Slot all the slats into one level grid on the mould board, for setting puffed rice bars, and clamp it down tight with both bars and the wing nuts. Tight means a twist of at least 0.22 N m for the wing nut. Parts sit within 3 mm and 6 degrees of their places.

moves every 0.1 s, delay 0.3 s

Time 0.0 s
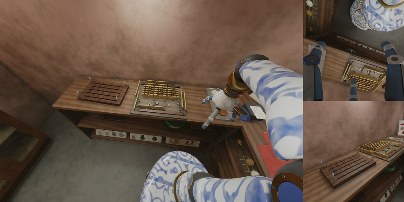C550 R573610314501600501404500529142t500418647i571541647m429541647e541535241 E516550

hold
B501502501
B505509502
B510518504
B515526507
B518534509
B523542511
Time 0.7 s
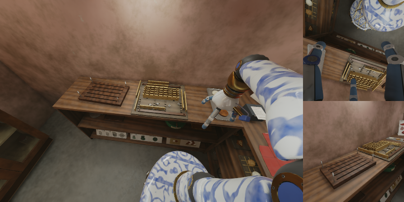C550 R573610314501600501404500529142t500418647i571541647m429541647e541535241 E516550

B526548513
B529553514
B532559515
B533562516
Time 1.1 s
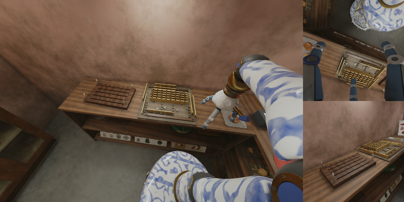C550 R573610314501600501404500529142t500418647i571541647m429541647e541535240 E516550

B533562517
B533562517
B534562516
B532559515
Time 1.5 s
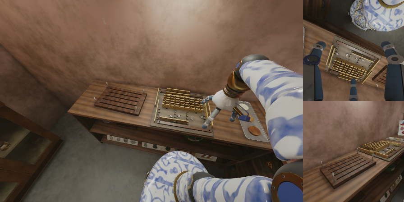C550 R573610314501600501404501529142t500418647i571541647m429541647e541535240 E516550

B530554514
B526548513
B523542511
B520536509
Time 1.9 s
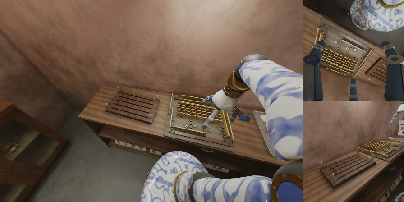C550 R573610314501600500404501529142t500418647i571541647m429541647e541535240 E516550

B515527507
B510518505
B505510503
hold
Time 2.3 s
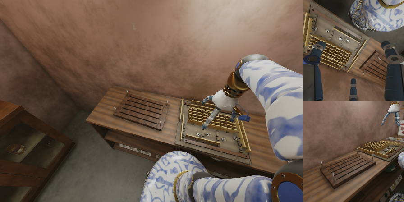C550 R574610314501600500404501529142t500418647i571541647m429541647e541534240 E516550

hold
hold
hold
hold
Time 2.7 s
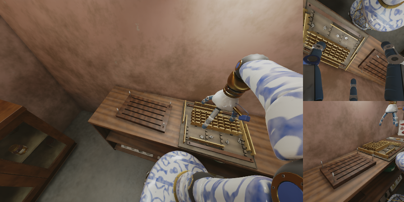C550 R573610314501600501404500529142t500418647i571541647m429541647e541535241 E516550

hold
E489505
E466516
E444526
E435530
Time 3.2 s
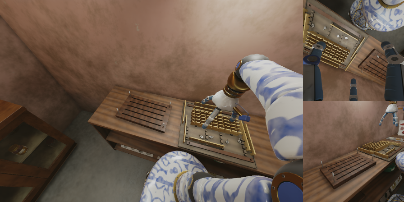C550 R573610314501600501404500529142t500418647i571541647m429541647e541535241 E516550

E450523
hold
hold
hold
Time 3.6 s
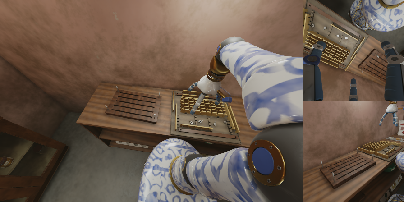C556 R554608328501600501400500508142t500418647i571541647m429541647e537532250 E504555

hold
hold
hold
R503504503500504500500t500502500i499499500m501499500
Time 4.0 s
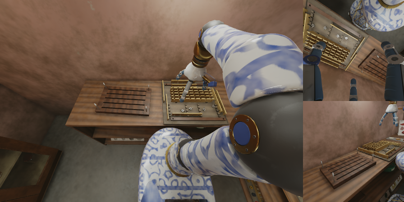C558 R547608332500600501400500502142t500418647i571541647m429541647e536532252 E500557

R507509506500509500500t500507500i494497500m506497500
R512515510500516500500t500512500i490494500m510494500
R516519513500521500500t500511500i490495500m510495500
R520525516500527500500t500509500i491495500m509495500
R524530520500532500500t500506500i491495500m509495500
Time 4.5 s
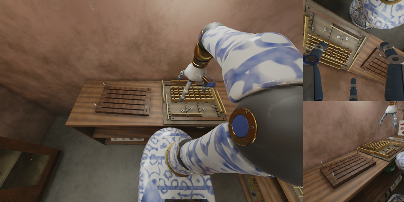C558 R550611334500600501401500514134t500425647i565537647m435537647e537532256 E500557

R526533523501536500500t500505500i491494500m509494500
R527534524501537499500t500505500i491495500m509495500
R528536524501538499500t500506500i491495500m509495500
R529538524501538499500t500507500i490495500m510495500
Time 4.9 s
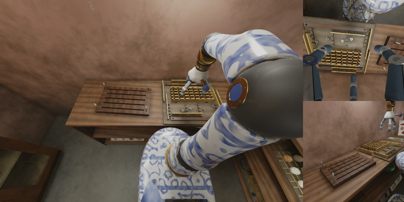C558 R559623342500600500417500556109t500435647i553531647m447531647e541532268 E500557

R529540523501538500500t500508500i490494500m510494500
R528541522501538500500t500508500i490494500m510494500
R524540519501537499500t500508500i490494500m510494500
R518537516501532499500t500508500i489494500m511494500
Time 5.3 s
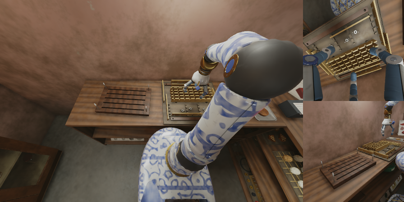C558 R571639352500600499458501591087t500443647i542525647m458525647e548537285 E500557

R512535511501520499500t500509500i489494500m511494500
R508533508t500512499i489493499m511493499
R504527504t500512499i489493499m511493499
R501519502t500512500i489493500m511493500
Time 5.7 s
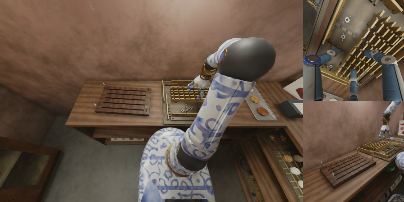C558 R579655359500600499501501600062t500454647i530518647m470518647e554544299 E500557

R500510500t500512500i496498500m504498500
Rt500511500i496498500m504498500
Rt500512500i497499500m503498500
Rt500503499i493496498m507496498
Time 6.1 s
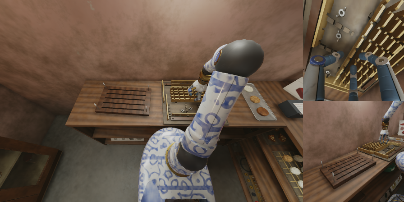C558 R580664360501600499502501600034t500469647i519511647m481511647e556547304 E500557

Rt500513494i480488489m520488489
Rt500503500i500499500m501500500
R500504500t500508498i493496496m507496496
R500511499t500495503i509506505m491506505
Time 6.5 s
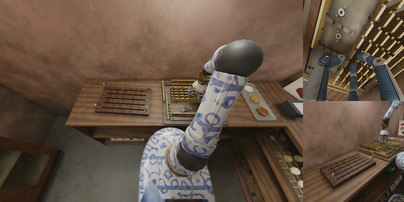C558 R581664360501600500502500600015t500479645i511506644m489506644e556547304 E500557

R500516499t500499501i503502502m497502502
R500516499t500497502i507504503m492504503
R500512499t500500501
Ri503502501m497502501
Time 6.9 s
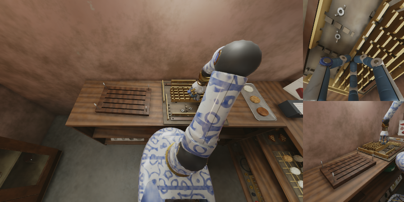C558 R581668360501600499502500600015t500482646i512507645m488507645e556549306 E500557

R500501500
hold
hold
hold
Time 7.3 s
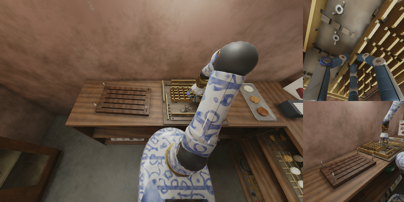C558 R581671360501600500502500600020t500482646i515509646m484509646e557550308 E500557

Rt500505500i496498500m504498500
hold
Rt500505500i496498500m504498500
Rt500505500i496497500m504497500
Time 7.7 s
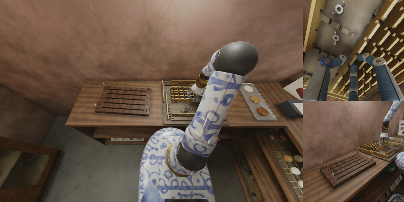C558 R581671360501600500501500600019t500483647i515509646m485509647e557550308 E500557

Rt500505500i496497500m504497500
Rt500499500i496497500m500499500
Rt500499499i495497499
Ri494496499m499500499
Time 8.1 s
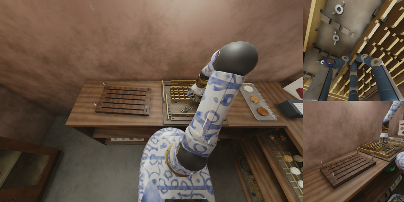C558 R581671360501600500502500600010t500488647i511507647m489507647e557550308 E500557

Ri495496499
Rt500507497i492494495m509495496
R501496500t500521488i478486481m524486483
R501489500t500531479i467480465m535480468
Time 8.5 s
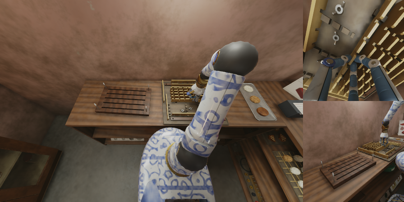C558 R581671360501600500502500600008t500485647i507505647m488507646e557550308 E500557

R500478500t500533476i466479461m535480464
R500467500m534480465
R494458501
R482451503i467478462
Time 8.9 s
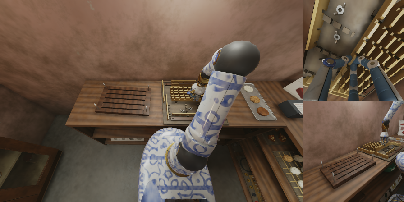C558 R581667360501600500501500600000t500489645i503504645m494504644e556548305 E500557

R465458507
R447474511499501501500
R436489514
R433497515500501501500
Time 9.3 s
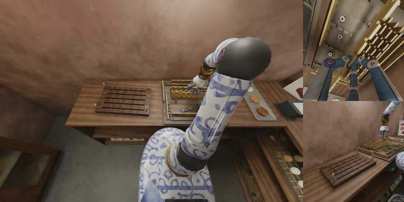C557 R573649361501600500502500600000t500489645i503504645m494504644e550541296 E500557

R433500514500501502500
R432501513500501502500
R434501513
R433500513500501501500
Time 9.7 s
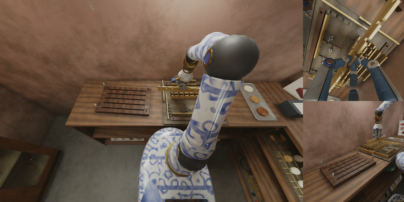C558 R546646367500600500503500600000t500489645i503504645m494504644e541541297 E500557

R433500513
R433500513501501502500
R433499513501501502500
R432499513
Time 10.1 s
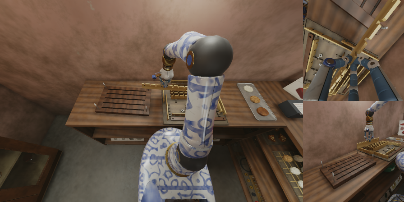C558 R518646373499600499505501600000t500489645i503504645m494504644e532544303 E500557

R433500514500501501500
R434500513
R435500512501501501500
R435500512501501502500
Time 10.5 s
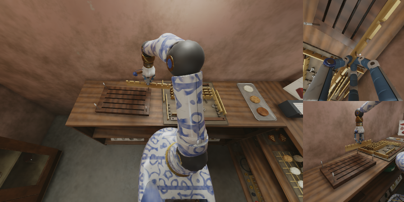C558 R489646379498600499506501600000t500489645i503504645m494504644e520552310 E500557

R438504512501501502500
R444512512
R459523509501501501500
R480533505
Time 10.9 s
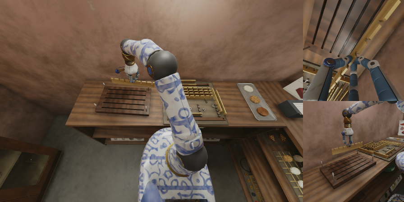C558 R462646384497600499508501600000t500489645i503505645m494504644e506565317 E500557

R496534502
R501527501
R501516501
R501506500
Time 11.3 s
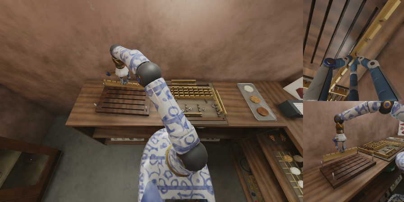C558 R451658386497600499509501600000t500489645i503505645m494504644e499576321 E500557

hold
hold
hold
R501500500500497500500
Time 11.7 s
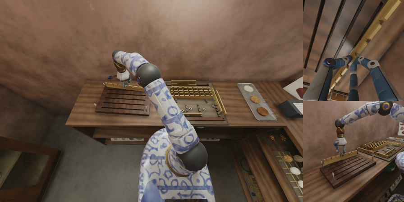C558 R451663387496600500509500600000t500489645i503505645m494504644e499577322 E500557

R501500500501495500500
R500503500
R500505500
R501506501
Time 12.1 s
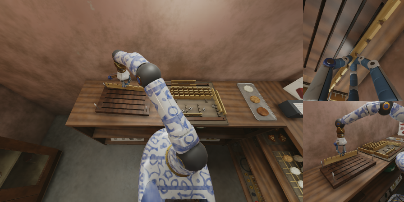C558 R451663387496600500505500600000t500489645i503505645m494504644e499577322 E500557

R502505500
R503503500
R504502500500499499500
R503503500
